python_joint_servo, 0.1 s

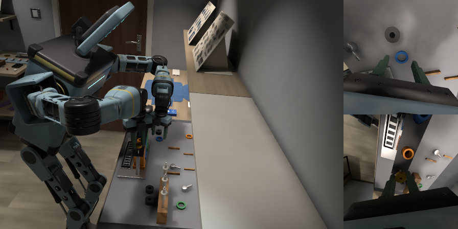R joints 131 38 -104 124 -87 85 -47, 412 -158 180, 10 -10 -99, 75 66 0, 28. L joints 110 39 -104 113 80 -75 -29, 430 153 44, -1 -1 -100, 97 -26 -1, 60. Torso joints 430. Base. Camera 692 -1065 831, -15 87 -47, 97 21 8
right.servo_j([2.290, 0.663, -1.823, 2.160, -1.517, 1.482, -0.824])
right.gripper.move(0.028)
left.servo_j([1.915, 0.673, -1.821, 1.979, 1.404, -1.317, -0.499])
left.gripper.move(0.060)
torso.move(0.430)
base.move(0.000, 0.000, 0.000)

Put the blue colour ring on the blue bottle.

right.gripper.move(0.000)
left.servo_j([1.906, 0.675, -1.825, 1.968, 1.396, -1.309, -0.509])
